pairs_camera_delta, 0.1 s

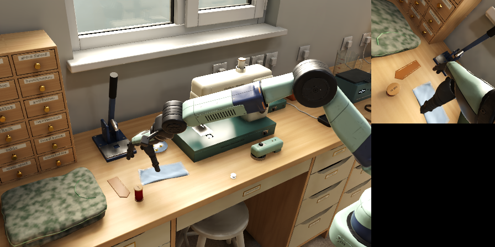R -141 128 1096, -3 85 53, -83 -32 46, 96, tips 15 -12 123, 24 105 124, 6 104 125, -10 40 66, -21 39 59. Camera 771, 3 -85 -53

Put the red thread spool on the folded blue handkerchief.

position x=-1 y=+1 z=-10 rotation rx=+0.2 ry=+1.5 rz=+0.9 grip=-18 thumb thumb_x=+0 thumb_y=+11 thumb_z=+1 index index_x=+0 index_y=-16 index_z=+1 middle middle_x=+0 middle_y=-13 middle_z=+0 ring ring_x=-1 ring_y=+0 ring_z=+0 little little_x=+0 little_y=+0 little_z=+0
